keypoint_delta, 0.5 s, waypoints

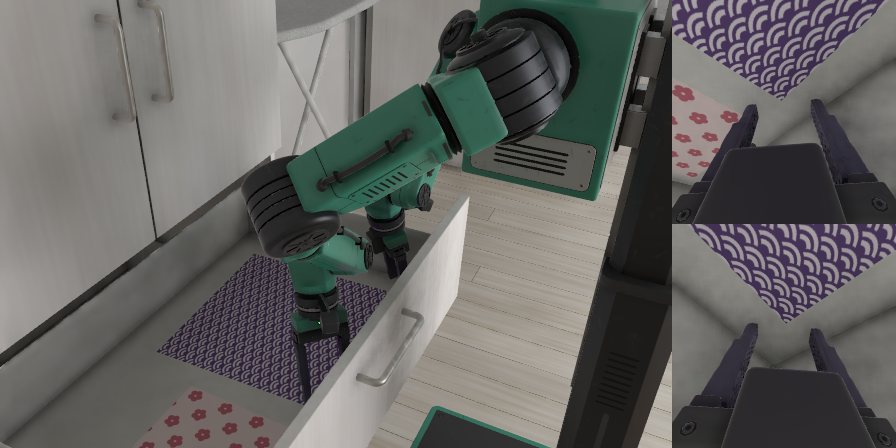R 127 803 1066, 21 98 7, -34 0 94, 55. L -10 804 777, 10 95 -29, 94 0 35, 56. Camera 1369, 0 53 85, 100 0 0

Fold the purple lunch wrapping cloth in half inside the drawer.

R498501499 L501499500
